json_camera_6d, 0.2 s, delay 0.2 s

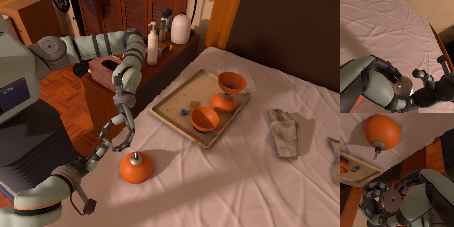R -172 85 542, 60 -69 40, -36 22 91, 55, tips 13 6 104, 18 73 105, 4 73 105. L -166 79 548, -61 70 -37, -72 -69 -12, 36, tips 13 -14 105, 18 -63 105, 4 -62 105. Base. Camera 687, 9 -67 -74
{"right": {"position": [-0.172, 0.085, 0.542], "rotation": [0.718, 0.687, 0.117, -0.357, 0.218, 0.908], "gripper": 0.055, "thumb": [0.013, 0.006, 0.104], "index": [0.018, 0.073, 0.105], "middle": [0.004, 0.073, 0.105]}, "left": {"position": [-0.166, 0.079, 0.548], "rotation": [0.333, -0.190, -0.923, -0.718, -0.686, -0.118], "gripper": 0.036, "thumb": [0.013, -0.014, 0.105], "index": [0.018, -0.063, 0.105], "middle": [0.004, -0.062, 0.105]}, "base": [0.000, 0.000, 0.000]}

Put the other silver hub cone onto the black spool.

{"right": {"position": [-0.170, 0.087, 0.544], "rotation": [0.717, 0.687, 0.117, -0.357, 0.217, 0.909], "gripper": 0.052, "thumb": [0.013, 0.009, 0.104], "index": [0.018, 0.070, 0.105], "middle": [0.004, 0.070, 0.105]}, "left": {"position": [-0.166, 0.079, 0.548], "rotation": [0.333, -0.190, -0.924, -0.718, -0.686, -0.118], "gripper": 0.021, "thumb": [0.013, -0.022, 0.103], "index": [0.017, -0.057, 0.104], "middle": [0.004, -0.058, 0.104]}, "base": [0.000, 0.000, 0.000]}
